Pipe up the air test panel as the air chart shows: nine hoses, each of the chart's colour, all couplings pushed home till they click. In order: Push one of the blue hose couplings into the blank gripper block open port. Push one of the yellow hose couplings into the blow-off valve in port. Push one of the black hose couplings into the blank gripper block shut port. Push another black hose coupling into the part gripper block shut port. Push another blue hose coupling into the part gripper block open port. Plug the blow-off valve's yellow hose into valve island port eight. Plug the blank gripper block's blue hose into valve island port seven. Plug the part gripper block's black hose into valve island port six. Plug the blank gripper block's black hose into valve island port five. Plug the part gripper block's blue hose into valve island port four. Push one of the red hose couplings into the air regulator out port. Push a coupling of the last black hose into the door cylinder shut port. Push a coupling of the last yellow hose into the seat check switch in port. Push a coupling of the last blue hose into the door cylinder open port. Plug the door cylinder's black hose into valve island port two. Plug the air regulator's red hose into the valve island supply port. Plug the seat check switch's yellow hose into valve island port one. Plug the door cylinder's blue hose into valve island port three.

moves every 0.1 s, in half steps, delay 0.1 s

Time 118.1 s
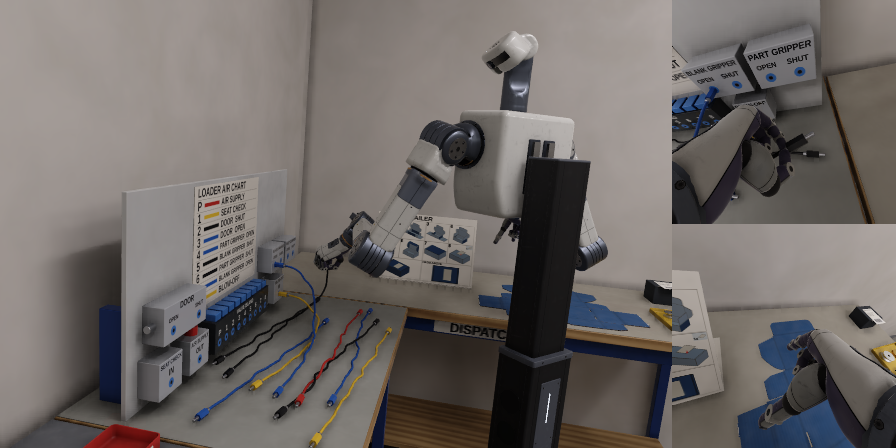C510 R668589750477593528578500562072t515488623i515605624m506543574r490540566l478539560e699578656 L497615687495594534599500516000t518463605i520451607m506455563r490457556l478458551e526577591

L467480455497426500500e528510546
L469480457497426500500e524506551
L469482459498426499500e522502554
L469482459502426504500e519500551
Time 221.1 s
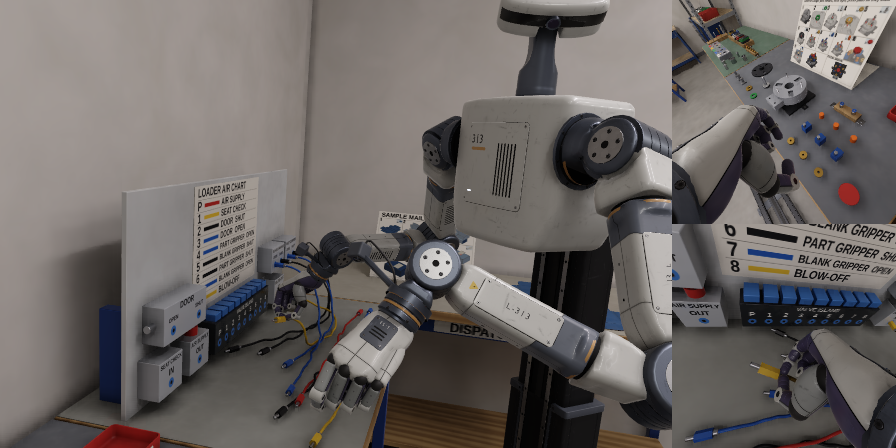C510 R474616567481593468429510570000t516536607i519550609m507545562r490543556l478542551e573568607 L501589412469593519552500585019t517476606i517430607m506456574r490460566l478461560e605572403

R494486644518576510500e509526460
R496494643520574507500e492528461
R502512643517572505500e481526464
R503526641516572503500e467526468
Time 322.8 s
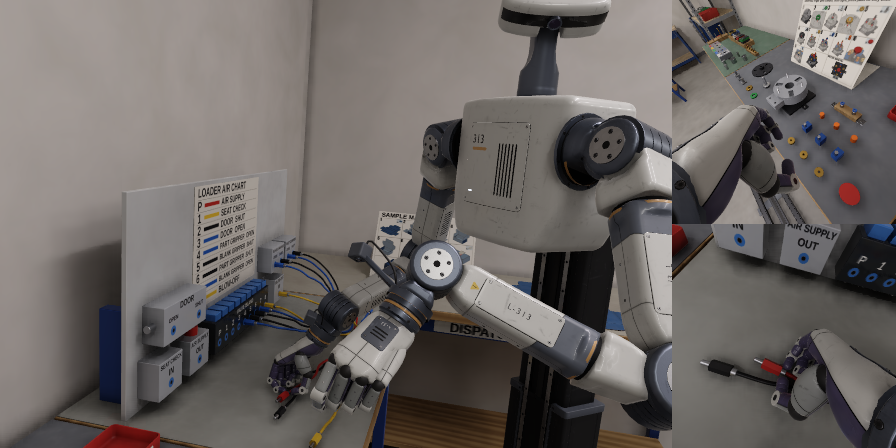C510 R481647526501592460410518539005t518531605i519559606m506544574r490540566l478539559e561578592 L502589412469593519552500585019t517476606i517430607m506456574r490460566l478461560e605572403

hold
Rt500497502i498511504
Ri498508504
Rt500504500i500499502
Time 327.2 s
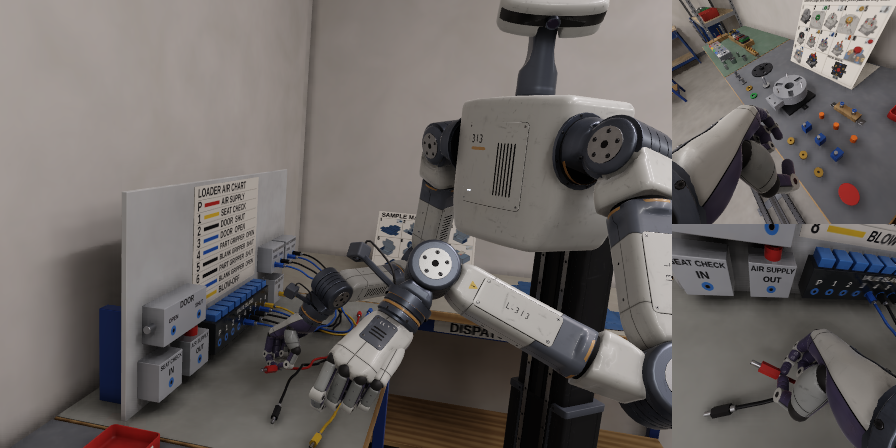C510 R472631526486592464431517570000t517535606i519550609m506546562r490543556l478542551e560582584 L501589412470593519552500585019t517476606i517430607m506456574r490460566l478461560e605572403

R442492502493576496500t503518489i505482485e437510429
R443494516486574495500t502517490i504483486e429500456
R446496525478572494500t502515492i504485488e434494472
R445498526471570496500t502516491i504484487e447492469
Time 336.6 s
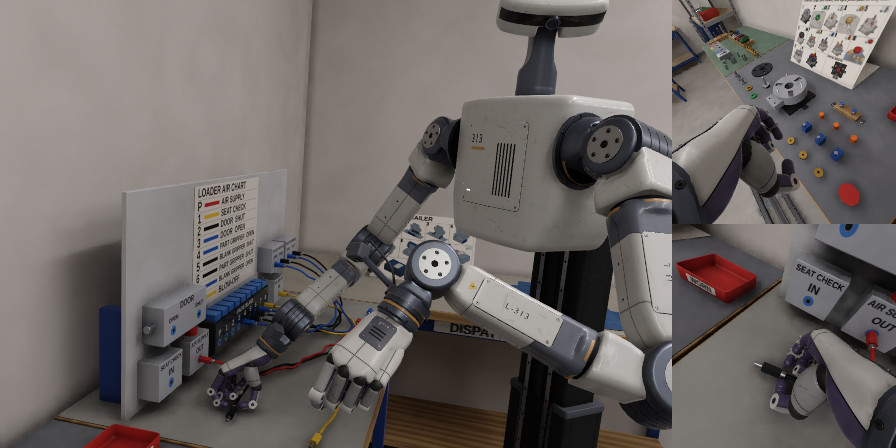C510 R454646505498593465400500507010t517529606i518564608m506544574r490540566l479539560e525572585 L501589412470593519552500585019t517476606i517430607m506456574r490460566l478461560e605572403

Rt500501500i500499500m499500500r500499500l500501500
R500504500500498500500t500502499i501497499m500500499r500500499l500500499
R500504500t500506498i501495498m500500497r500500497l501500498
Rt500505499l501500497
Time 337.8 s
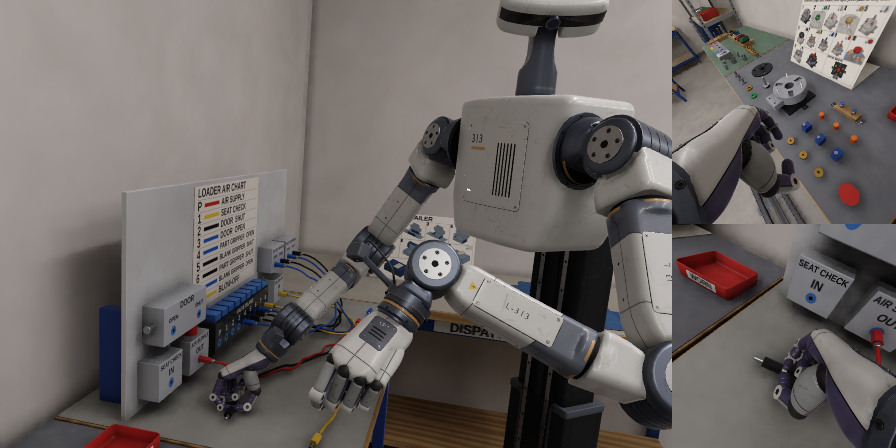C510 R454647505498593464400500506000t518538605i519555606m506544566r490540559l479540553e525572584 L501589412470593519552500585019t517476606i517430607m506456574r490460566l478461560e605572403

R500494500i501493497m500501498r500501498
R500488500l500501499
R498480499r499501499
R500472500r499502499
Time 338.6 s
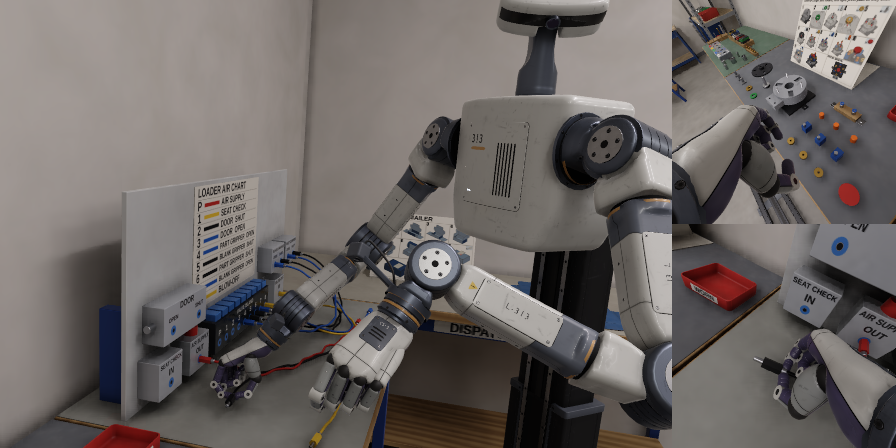C510 R454639505498593464400500506000t518538605i519555607m506545563r490543556l478542551e524570588 L501589412470593519552500585019t517476606i517430607m506456574r490460566l478461560e605572403

hold
hold
hold
R500500500
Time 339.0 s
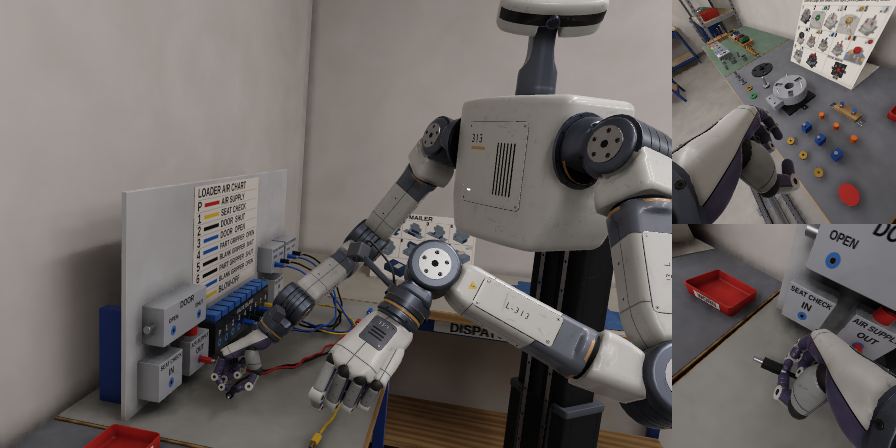C510 R454636505498593464400500506000t518538606i519554607m506545563r490543556l478542551e523569589 L501589412470593519552500585019t517476606i517430607m506456574r490460566l478461560e605572403

hold
hold
hold
R502468501500504500500
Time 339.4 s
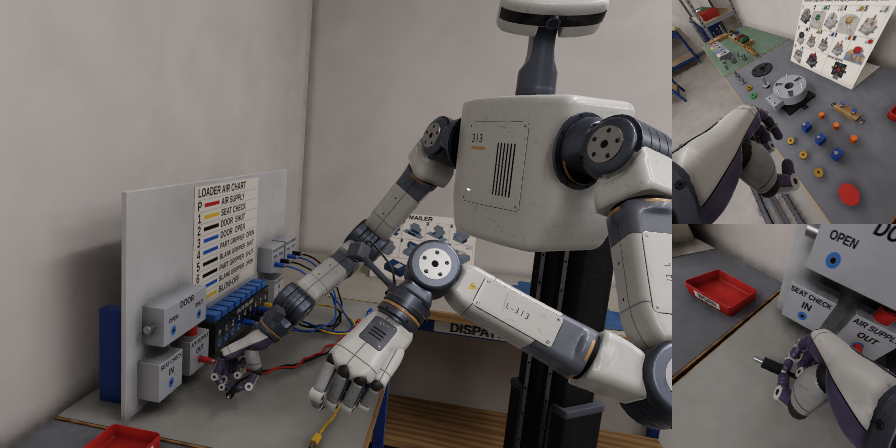C510 R454636505498593464400500506000t518538606i519554607m506545563r490543556l478542551e523569589 L501589412470593519552500585019t517476606i517430607m506456574r490460566l478461560e605572403

R502438504498512499500
R504420511498532496500t501509495i502492496
R508428521500554494500t501511494i502490495e511514491
R511438523499568492500t501513493i502488494e517524472
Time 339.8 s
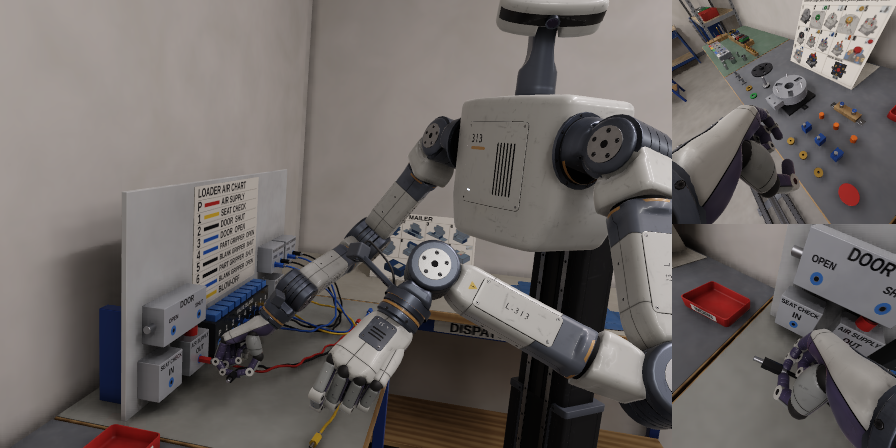C510 R454626506495593464401501516000t518538606i520554607m506545563r490543556l478542551e524568591 L501589412470593519552500585019t517476606i517430607m506456574r490460566l478461560e605572403

R510450525498572493500t501514491i501487492e516530458
R508458521497574492500t502517490i503485491e515530447
R507464522495572493500t502518488i503484489
R502466525492572491500
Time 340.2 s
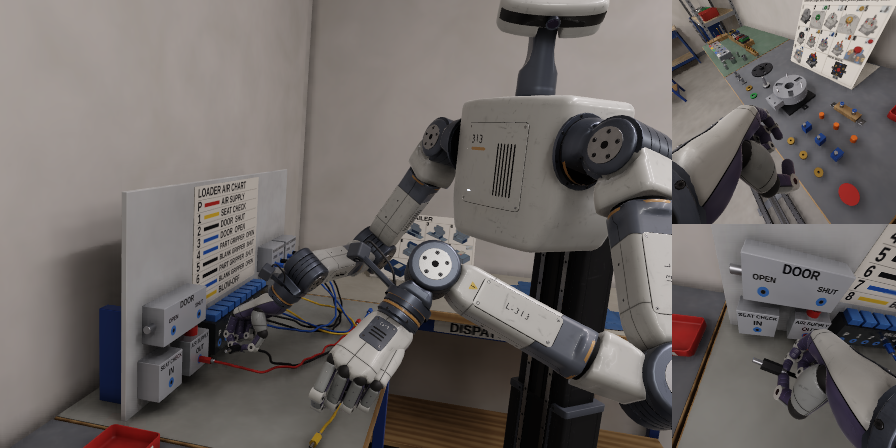C510 R456615511483593467420507560000t518538606i519554607m506545563r490543556l478542551e527573584 L501589412470593519552500585019t517476606i517430607m506456574r490460566l478461560e605572403

R498470530489572488500
R488476535485570487500i503484490
R481482537479568487500e497510458
R477488541475566489500t502516490i503486491e498506463
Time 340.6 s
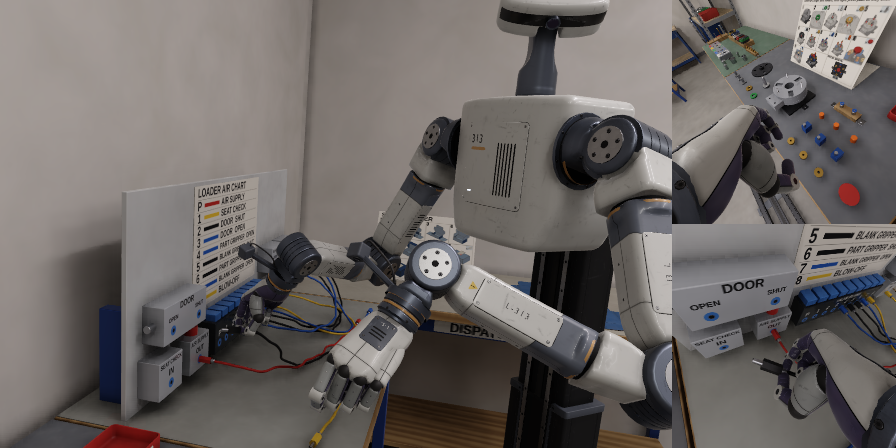C510 R455609517475592470458517589000t518539605i520554606m506545563r490543556l478542551e528578573 L501589412470593519552500585019t517476606i517430607m506456574r490460566l478461560e605572403

R474492541474566490500t501512493i502489494m500501499l500501499e501506466
R469496544473566495500t501509495i501492496e501506466
R461498541473562497500t501508496i501493497e495502469
R457504531482542500500
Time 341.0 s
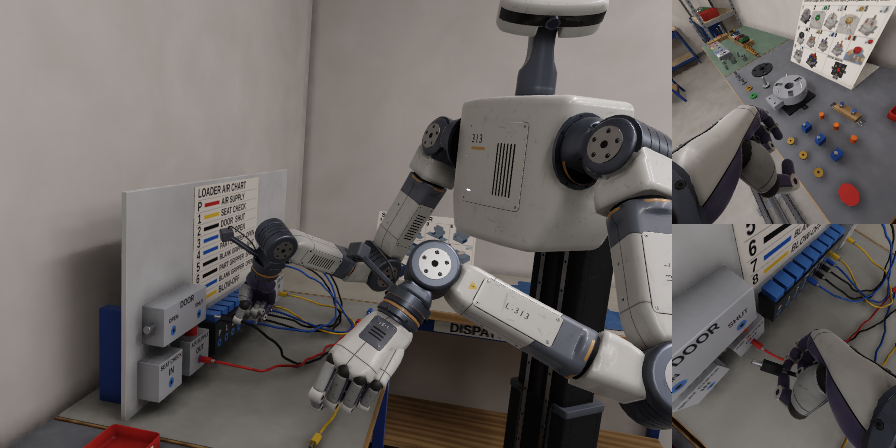C510 R449607526464587467508538592000t517538606i519554607m506546562r490543555l478542550e528579564 L501589412470593519552500585019t517476606i517430607m506456574r490460566l478461560e605572403

R459508520492520501500m500499501l500499500
R474510509
hold
R500500500500500500500
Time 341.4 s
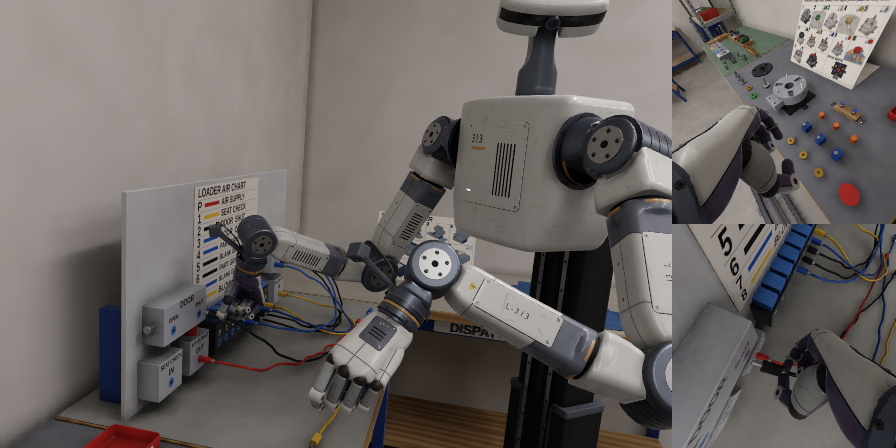C510 R442608530459585467520544588000t517538606i519554607m506545563r490543555l478542550e526578563 L501589412470593519552500585019t517476606i517430607m506456574r490460566l478461560e605572403

hold
hold
hold
hold
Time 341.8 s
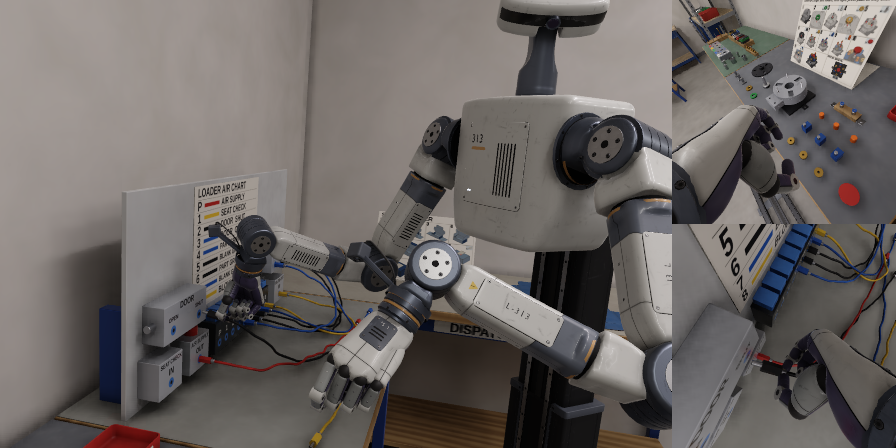C510 R442608530459585467520544587000t517538606i519554607m506545563r490543555l477542550e526578563 L501589412470593519552500585019t517476606i517430607m506456574r490460566l478461560e605572403

hold
R500500500
hold
hold
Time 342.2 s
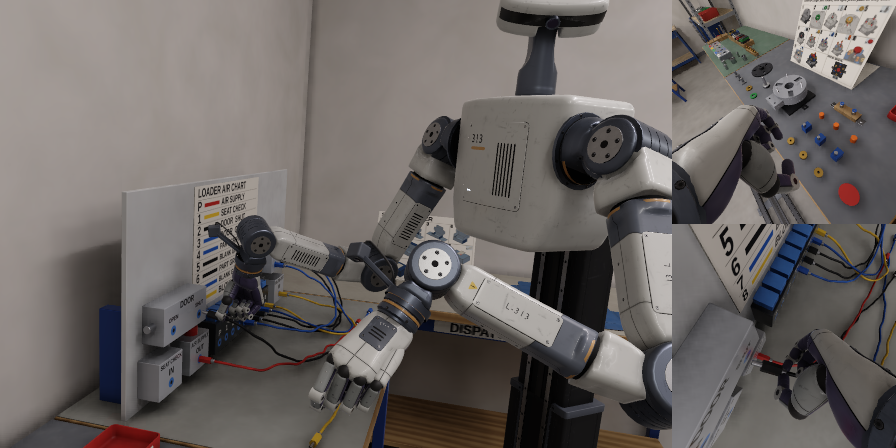C510 R442608530459585467520544588000t517538606i519554607m506545563r490543555l477542550e526578563 L501589412470593519552500585019t517476606i517430607m506456574r490460566l478461560e605572403

hold
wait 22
R498508506
R495514509
R495512509
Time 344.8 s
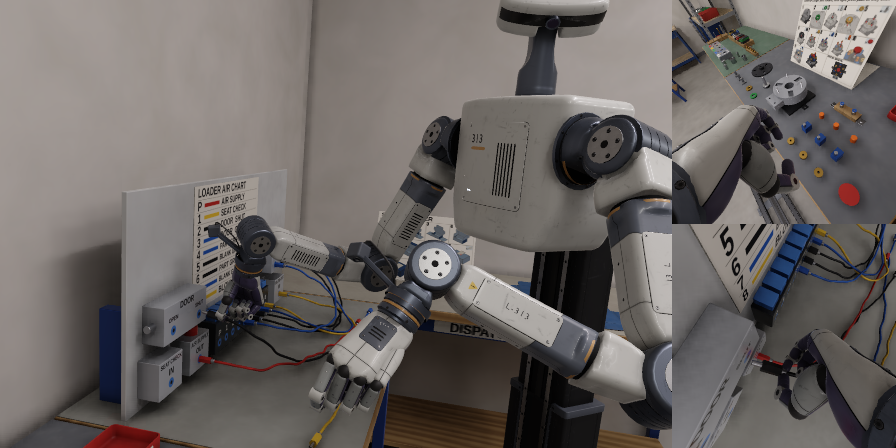C510 R442608530459585467520544587000t517538606i519554607m506545563r490543555l477542550e526578563 L501589412470593519552500585019t517476606i517430607m506456574r490460566l478461560e605572403

hold
hold
R501500498
hold
hold
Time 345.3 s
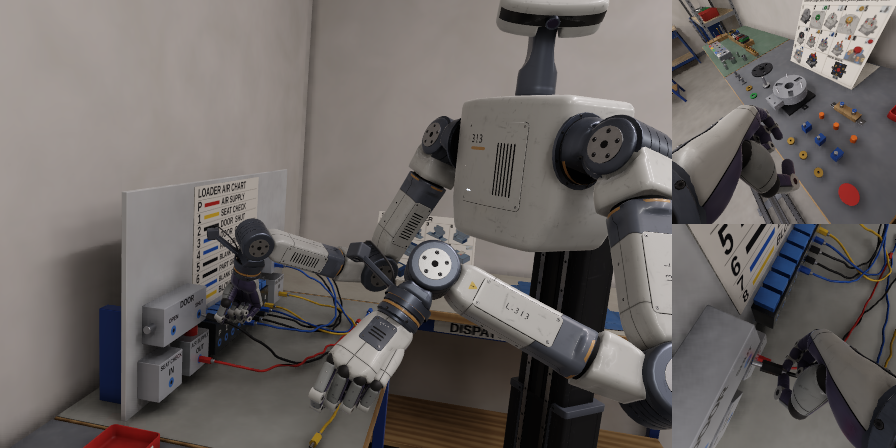C510 R441610531459585467520544588000t517538606i519554607m506545563r490543555l477542550e526578563 L501589412470593519552500585019t517476606i517430607m506456574r490460566l478461560e605572403

hold
hold
hold
R500500500
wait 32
R497498500
R494498500
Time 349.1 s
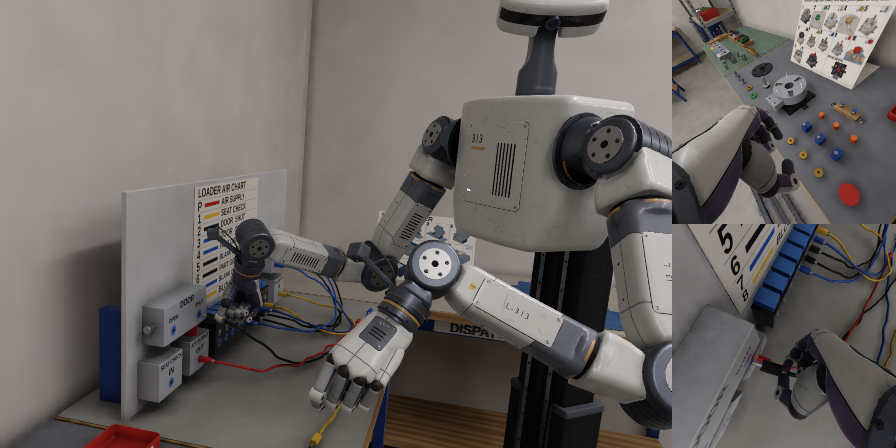C510 R441610531459585467520544588000t517538606i519554607m506545563r490543555l477542550e526578563 L501589412470593519552500585019t517476606i517430607m506456574r490460566l478461560e605572403

R492498501
R492500501
R492498501
R490494499
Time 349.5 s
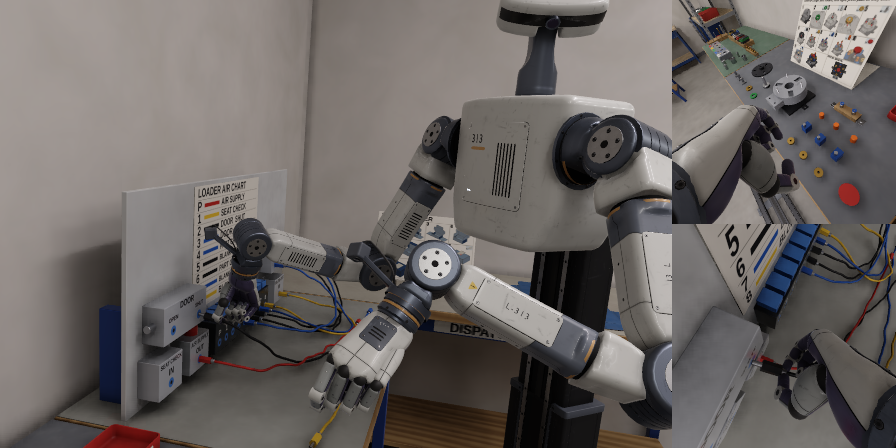C510 R440610531459585467520544588000t517538606i519554607m506545563r490543555l477542550e525578563 L501589412470593519552500585019t517476606i517430607m506456574r490460566l478461560e605572403

R490490496
hold
Rt502511494i502491495l501500501
Rt502513493i502489494
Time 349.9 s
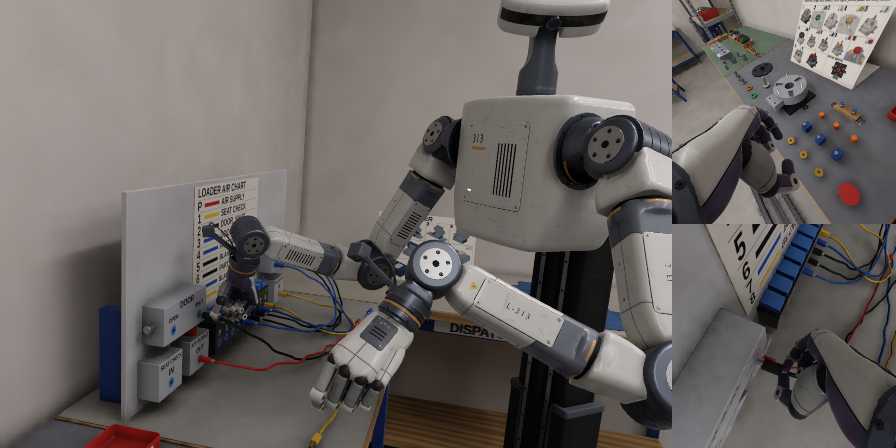C510 R439609531459585467520544588000t517538606i519554607m506545563r490543555l478542550e523577562 L501589412470593519552500585019t517476606i517430607m506456574r490460566l478461560e605572403

Rt502515491i502487492
Rt502516490i502485491
Rt502518488i502484489
Rt503519488i503483489
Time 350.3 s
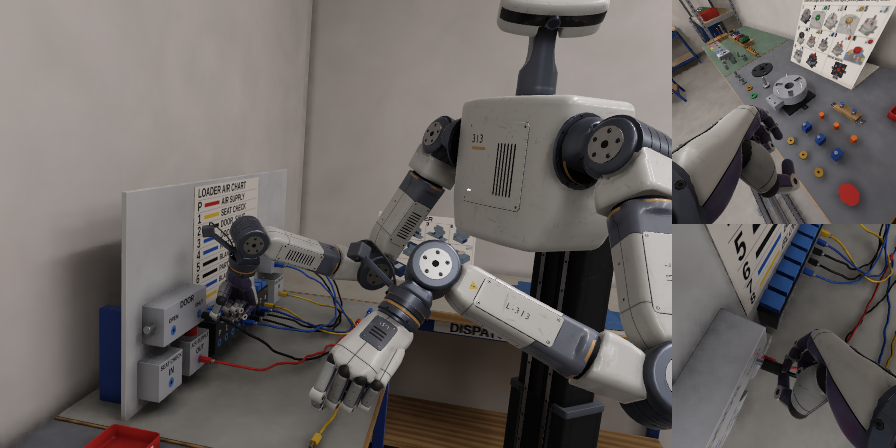C510 R438609531459585467520544587000t517538606i519554607m506545563r490543556l478542551e523577562 L501589412470593519552500585019t517476606i517430607m506456574r490460566l478461560e605572403

R497500500
hold
R494498500
R489492501
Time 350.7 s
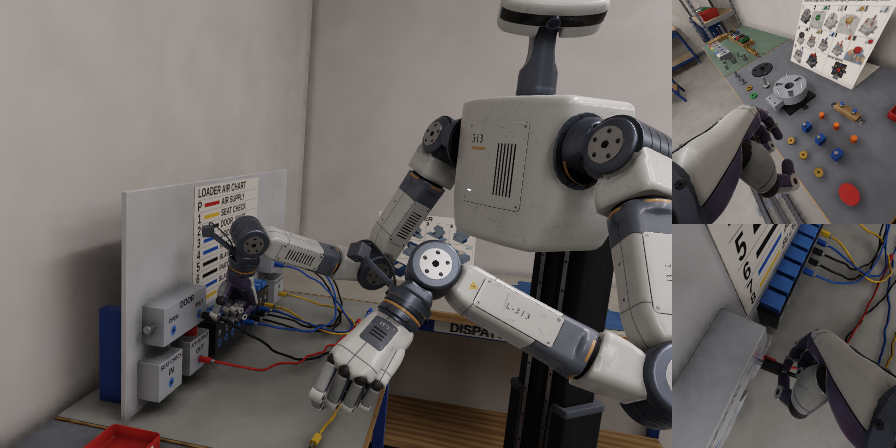C510 R438609531459585467520544588000t517539606i519554607m506545563r490543556l478542551e523577562 L501589412470593519552500585019t517476606i517430607m506456574r490460566l478461560e605572403

R483492501
R476496503
R473498506
R472498507
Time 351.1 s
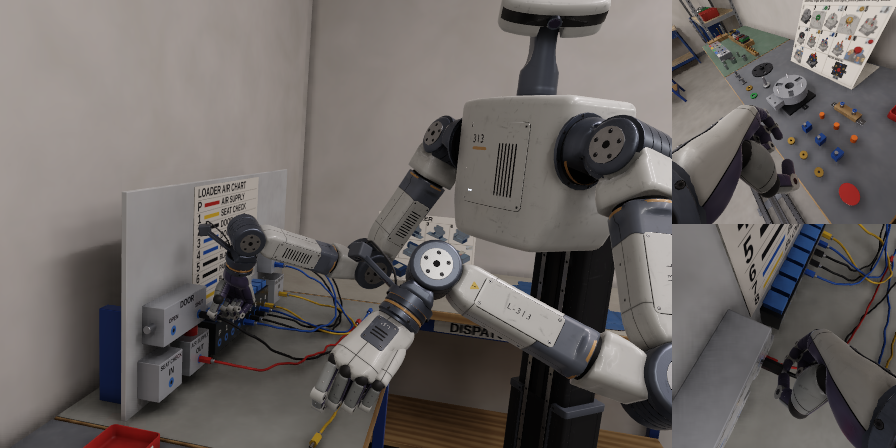C510 R437608531460585467520544588000t517539606i519554607m506545563r490543556l478542551e522576561 L502589412469593519552500585019t517476606i517430607m506456574r490460566l478461560e605572403

R478500507
hold
R485500505
R495500503
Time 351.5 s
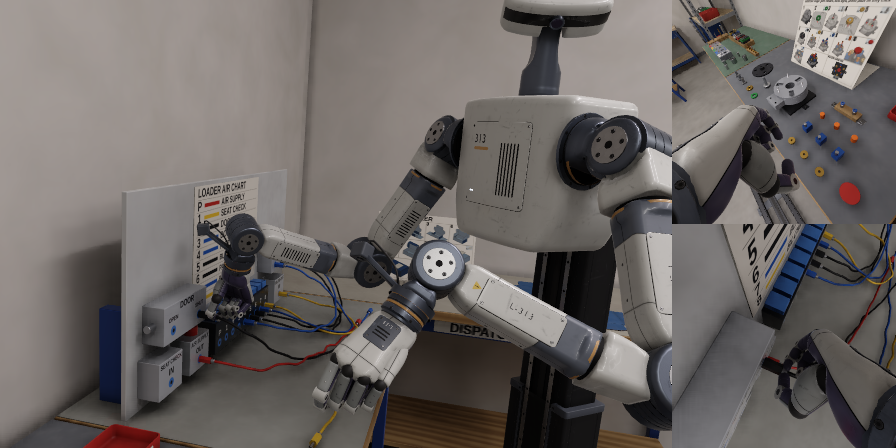C510 R436608531460585467520544588000t517539606i519554607m506545563r490543556l478542551e521576561 L502589412469593519552500585019t517476606i517430607m506456574r490460566l478461560e605572403

R502500501
hold
hold
hold
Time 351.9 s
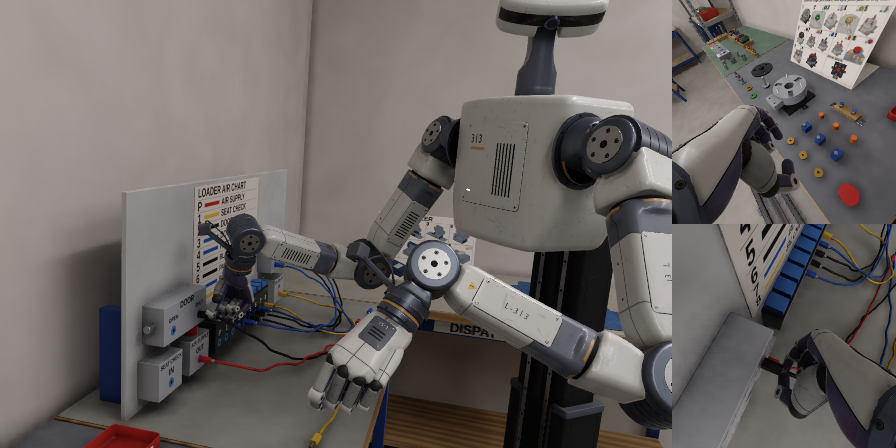C510 R436608531459585467520544587000t517539606i519554607m506545563r490543556l478542551e522576561 L501589412470593519552500585019t517476606i517430607m506456574r490460566l478461560e605572403

Rt503517489i503484490
Rt502513492i502488493m500501499l500501499
Rt501509495i501492496
hold
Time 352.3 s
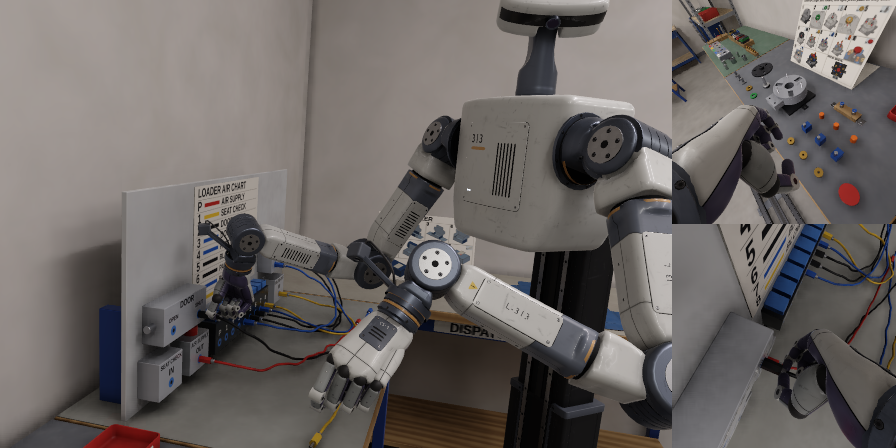C510 R436608531459585467520544587000t517539606i519554607m506545562r490543556l478542550e522576561 L501589412470593519552500585019t517476606i517430607m506456574r490460566l478461560e605572403

hold
Rm500499501l501499501
hold
hold
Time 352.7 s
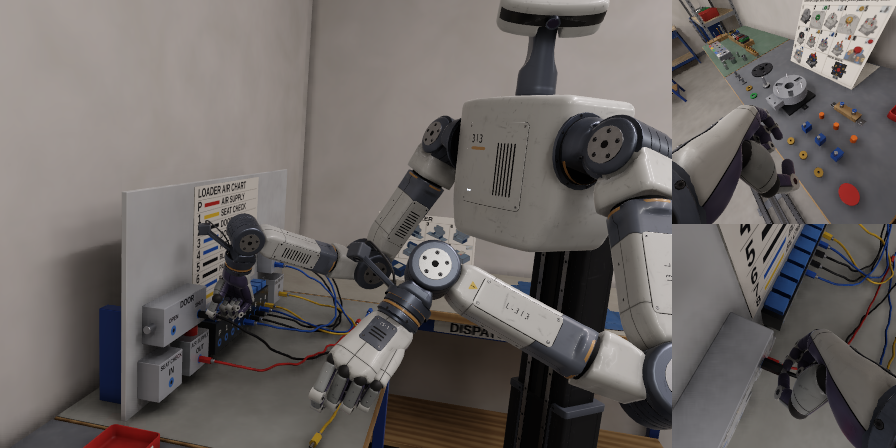C510 R436608531459585467520544587000t517538606i519554607m506545562r490543556l478542550e522576561 L501589412470593519552500585019t517476606i517430607m506456574r490460566l478461560e605572403

hold
Rt501504497i501497497m500500502r500499502l500499501
Rt500495501i499507500m500500504r500498506l501499503
Rt500487500i498515500m500499509r500498505l501498507
Rt500486501i498516501m500499506r500498507
Rt500489501m500500506
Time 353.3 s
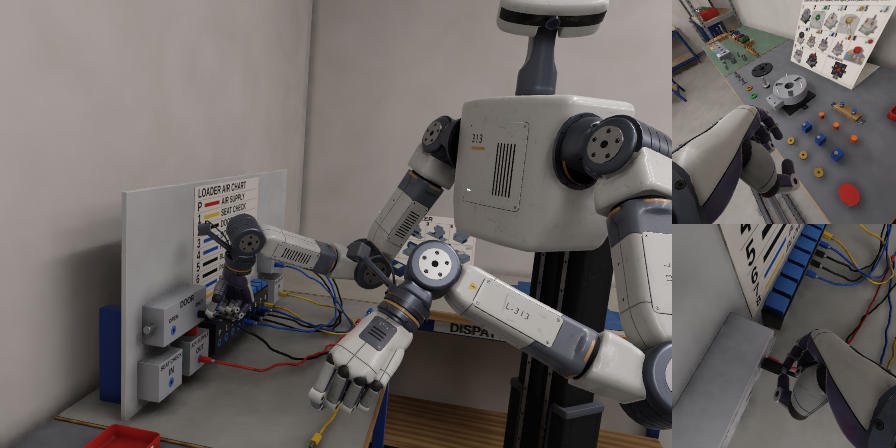C510 R436608531459585467520544588004t517534606i518561607m507544567r490541561l479540554e522576561 L501589412470593519552500585019t517476606i517430607m506456574r490460566l478461560e605572403

Rt500496500i500503500m500500504r500500504l500500502
Rl500500502
hold
R502496501
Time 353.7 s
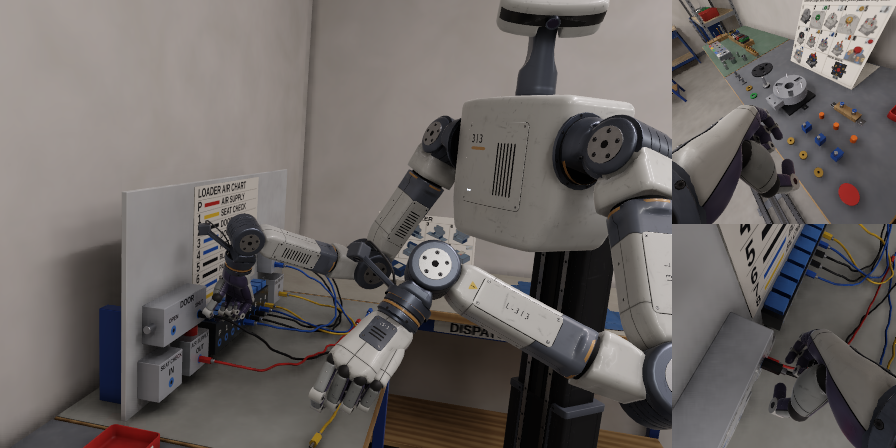C510 R436608531459585467520544588018t517524607i517570607m507544574r490540566l478539559e522576561 L501589412470593519552500585019t517476606i517430607m506456574r490460566l478461560e605572403

R503492505503500500500
R508482509517500496500
R512476511534500492500
R510472506538498493500
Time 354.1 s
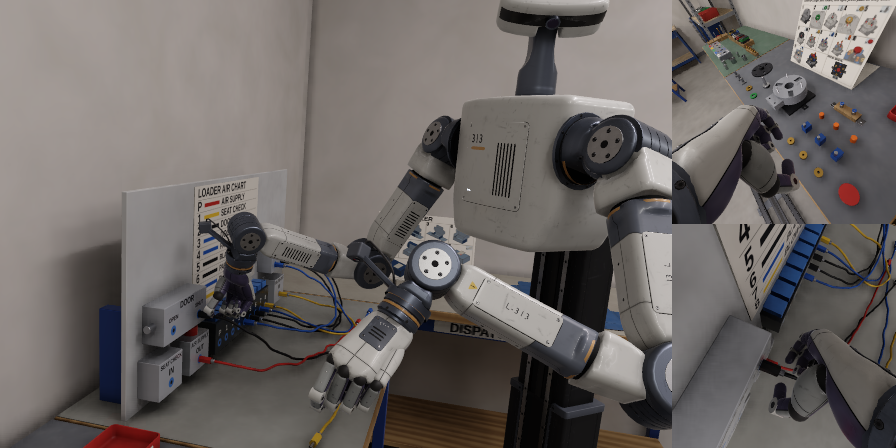C510 R437606532460587470521540589018t517524606i517570607m507544574r490541566l478539560e521576562 L501589412470593519552500585019t517476606i517430607m506456574r490460566l478461560e605572403

R506474500531496495500e498502453
R507478501527496494500e526516413
R513482501527498494500e531514413
R517482502528496495500e525508432
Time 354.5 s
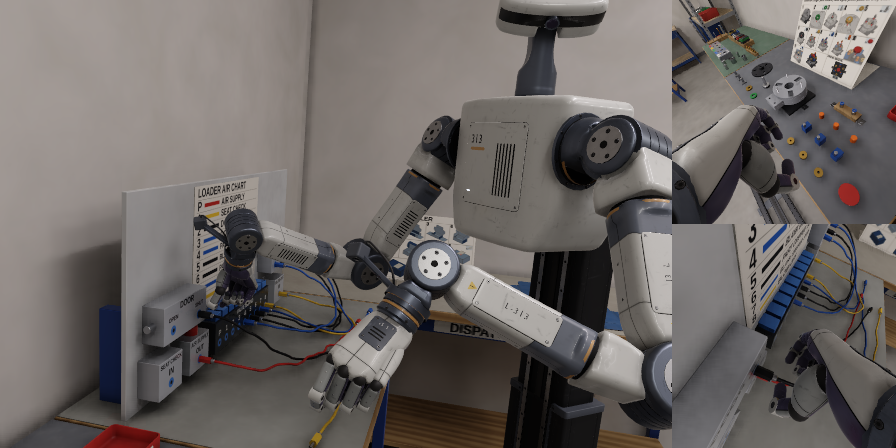C510 R439601534464593489520519596018t517524606i517570607m507544574r490541566l478539560e520576553 L501589412470593519552500585019t517476606i517430607m506456574r490460566l478461560e605572403

R525476496530482497500e532512461
R544472486530466497500e547522483
R569490464524450500500e572532512
R588518439514440502500e593538534
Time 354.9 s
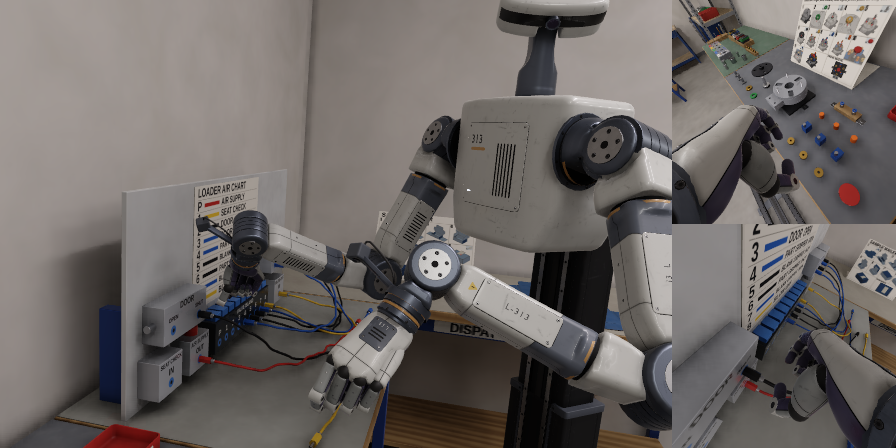C510 R444596533468595504508499600018t517524606i517570607m507544574r490541566l478539560e527578544 L501589412470593519552500585019t517476606i517430607m506456574r490460566l478461560e605572403

R598546421506434502500e601536546
R598558416499434502500e597528551
R595564416494436500500e588518554
R592564416493436499500e577510555
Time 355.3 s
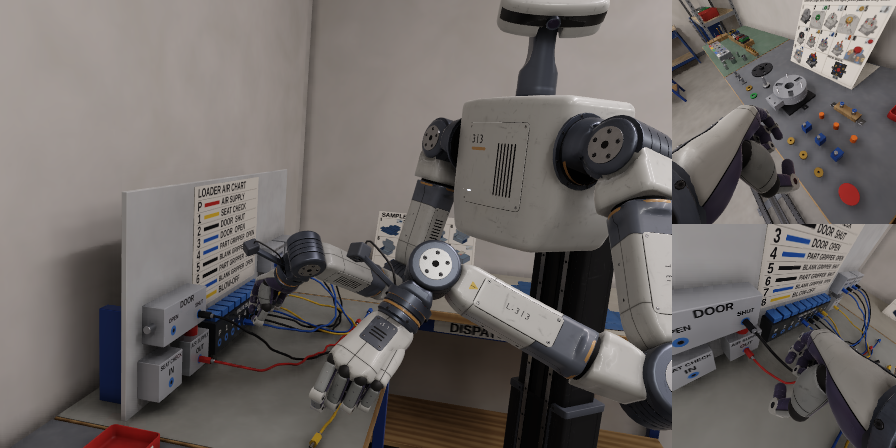C510 R462603519466594496466492594018t517524606i517570607m507544574r490541566l478539560e545585551 L501589412470593519552500585019t517476606i517430607m506456574r490460566l478461560e605572403

R591562415494436498500e545502564
R592562413494436498500e508496576
R588558418494436498500e494494567
R587560419494436495500e503494548
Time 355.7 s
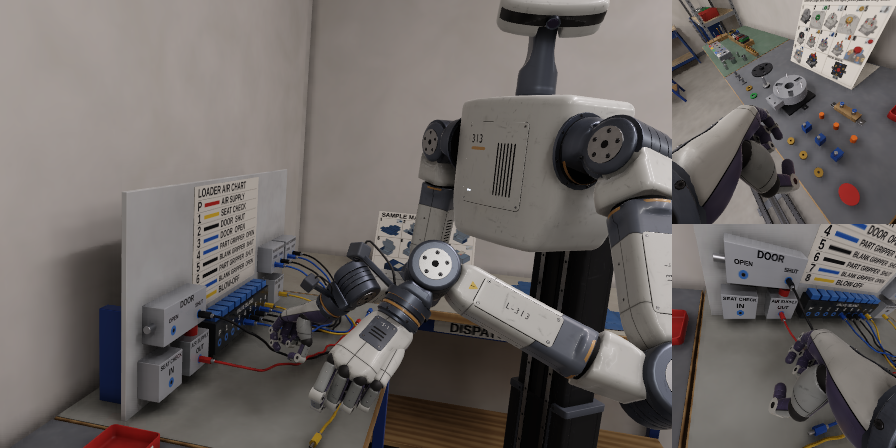C510 R481615501473594479429495570018t517524606i517570607m507544574r490541566l478539560e555586563 L501589412470593519552500585019t517476606i517430607m506456574r490460566l478461560e605572403

R577572424494442495500e521498524
R567588433495450496500e518498513
R543586460497468497500e508500507
R519572485e499498504
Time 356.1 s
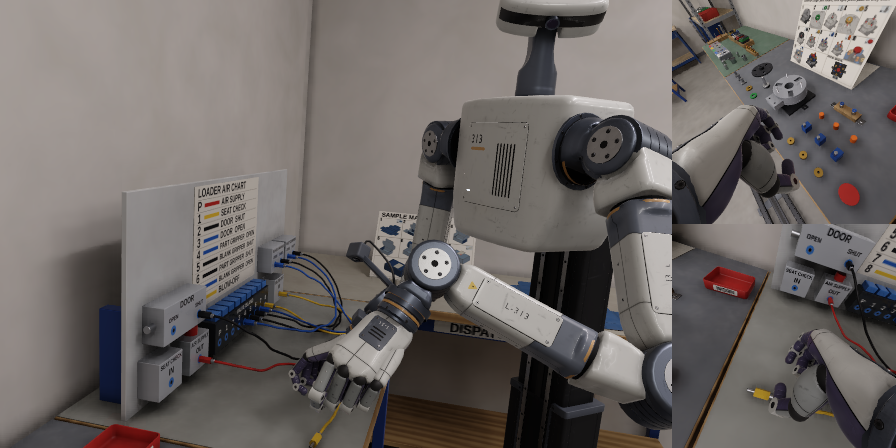C510 R499632484487594467406499534018t517524606i517570607m507544574r490541566l478539560e558585570 L501589412470593519552500585019t517476606i517430607m506456574r490460566l478461560e605572403

R502546501498496499500e499500502
hold
hold
hold
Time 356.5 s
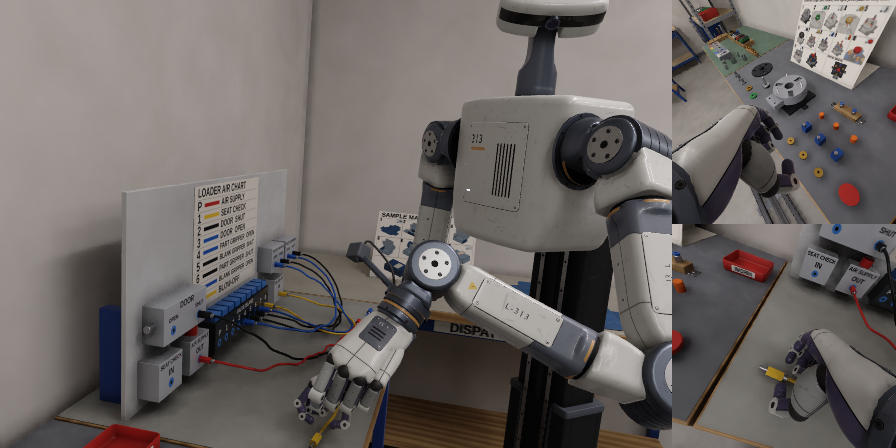C510 R500640483489593466405500531018t517524606i517570607m507544574r490541566l478539560e558585570 L501589412470593519552500585019t517476606i517430607m506456574r490460566l478461560e605572403

hold
R495512506t500505500i500495500
R492524512500502500500
R492532512i500495500
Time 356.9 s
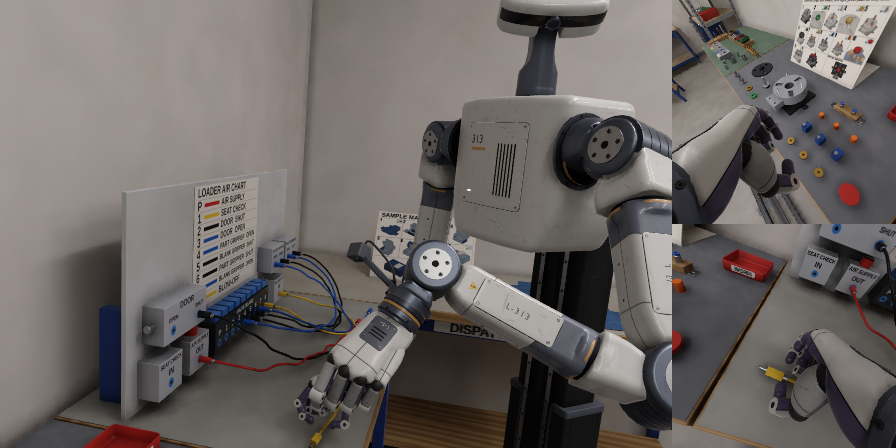C510 R500640483489593466405500531016t517525606i517569607m507544574r490541566l478539560e558585570 L501589412470593519552500585019t517476606i517430607m506456574r490460566l478461560e605572403

R496532507i500497500
R499528504t500501500
R500522503t500502500
R500512500t501502499i501495499m500500499r500500499l500500499
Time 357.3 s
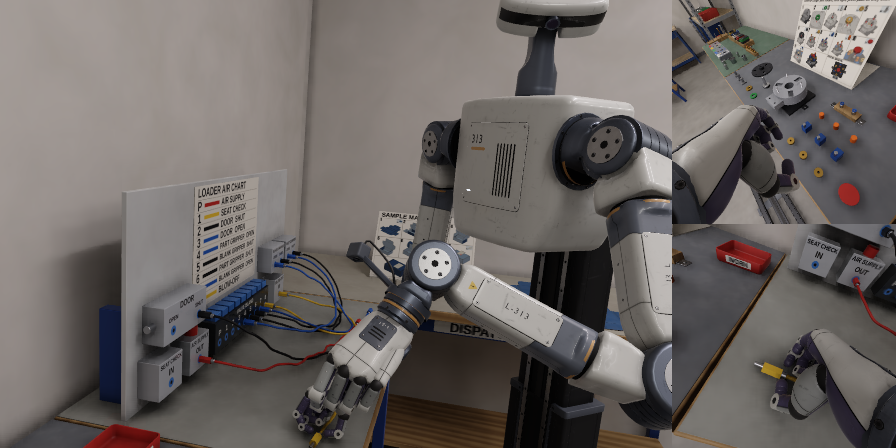C510 R499646485489593466405500532010t517529606i518564608m507544574r490541566l478539560e558585570 L501589412470593519552500585019t517476606i517430607m506456574r490460566l478461560e605572403

Rt501507497i502490496m500500497r500500497l501500497
Rt501508497
Ri500497498m500500497r500500497l501501497
Rt499500502i499501502m500500497r500500497l501501498
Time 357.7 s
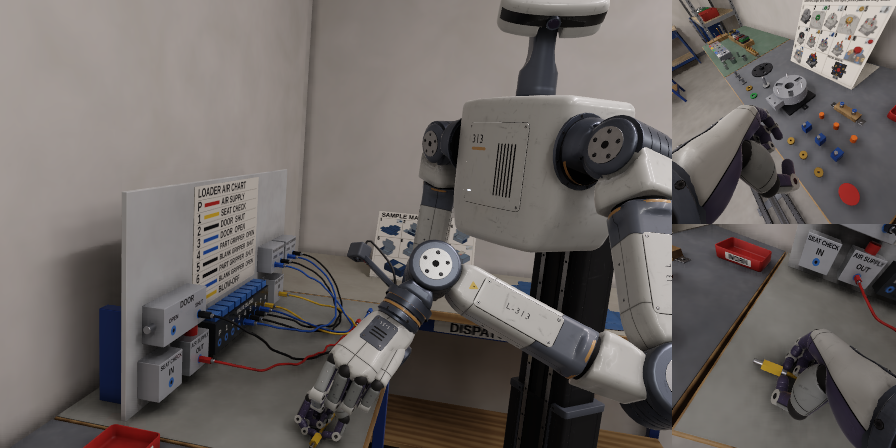C510 R499648486489593466405500532000t519535604i519556605m507544572r490540564l479539557e558585570 L501589412470593519552500585019t517476606i517430607m506456574r490460566l478461560e605572403

Rt499495503i499503503m500500497l500500498
Rt499500501i500498501m500500497r500501498l500500499
R502502501t500508497i501492497
Rt501515493i503486492m500500498r500501498l500501499
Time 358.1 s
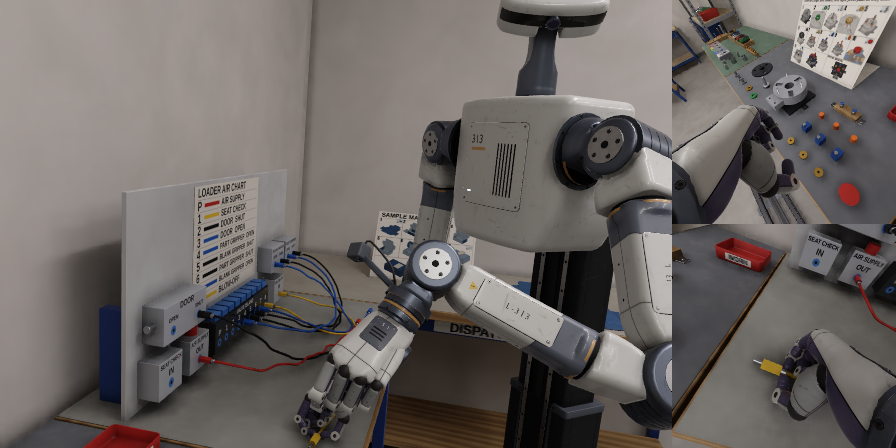C510 R499647485489593466405500532001t518535605i519557606m507544568r490541561l479540555e558585570 L501589412470593519552500585019t517476606i517430607m506456574r490460566l478461560e605572403

R500500500t502517491i503485491m500501498r500501497l500501498
R500500500t502514493i503487493m500500497
Rt501513493i502488494m500500497r500501497l500501498
Rt501509496i502491496m500500497l500501498
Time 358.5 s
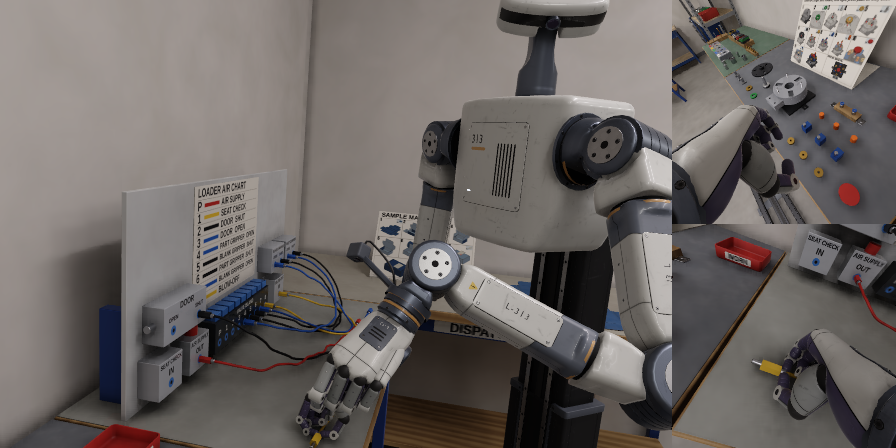C510 R499647486489593466405500532000t518538604i519554606m507544565r490542558l478541553e558585570 L501589412470593519552500585019t517476606i517430607m506456574r490460566l478461560e605572403

Rt500507497i501493497m500501498r500501498
Rt500508496i501492496
R501500498t501510495i502490495
R501496498t501512493i502488493
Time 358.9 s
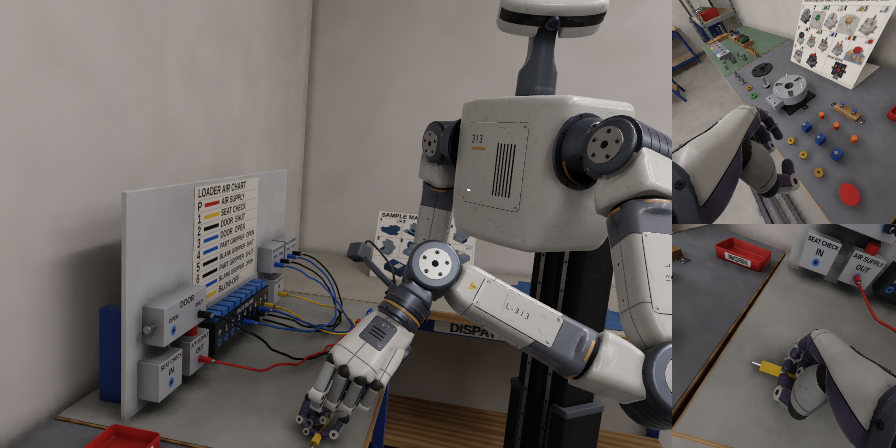C510 R499647486489593466405500532000t518538605i519554607m507545562r490543556l478542551e558585570 L501589412470593519552500585019t517476606i517430607m506456574r490460566l478461560e605572403

R500490500t501512494i502489494
R500482500t500508496i501492496
R499472502t500508496e495498509
R500460500e494496510
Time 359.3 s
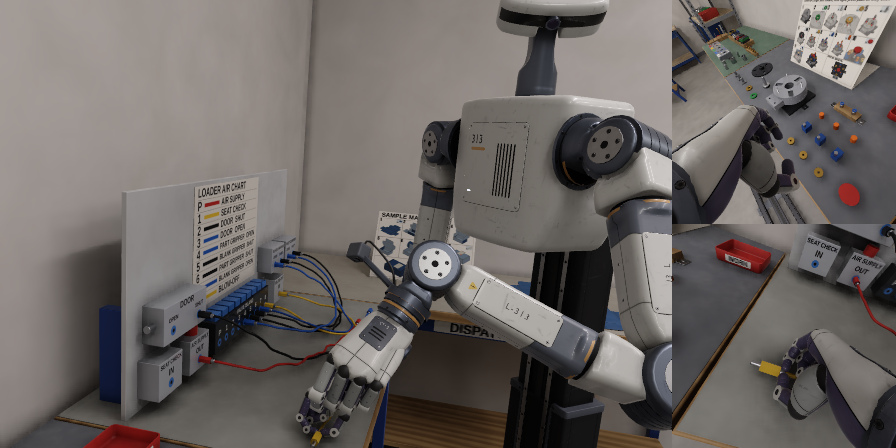C510 R499645486489593466405500532000t518538606i519553607m507545562r490543556l478542551e559585570 L501589412470593519552500585019t517476606i517430607m506456574r490460566l478461560e605572403

R500450500e496498510
R500456500e500498506
R500476500e500500503
hold
